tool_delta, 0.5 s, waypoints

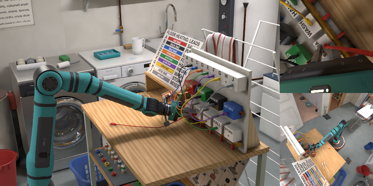R 241 848 1819, 98 21 -1, -19 90 39, 29. Camera 932, -2 37 93, 100 4 0

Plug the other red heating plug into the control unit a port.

R550487319487540501501
